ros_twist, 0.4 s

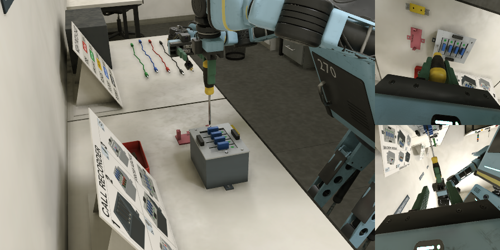R 479 -244 276, -1 100 0, -100 -1 0, 44. L 479 -65 269, 1 0 -100, -1 100 0, 29. Base. Camera 794 965 702, -20 -85 -48, -97 25 -4

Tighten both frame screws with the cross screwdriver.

right_twist: {linear: {x: 0.000, y: 0.000, z: 0.000}, angular: {x: 0.00, y: 0.00, z: 0.00}}
right_gripper: {position: 0.044}
left_twist: {linear: {x: -0.001, y: -0.001, z: -0.013}, angular: {x: 0.00, y: 0.00, z: 0.00}}
left_gripper: {position: 0.000}
cmd_vel: {linear: {x: 0.000, y: 0.000}, angular: {z: 0.000}}
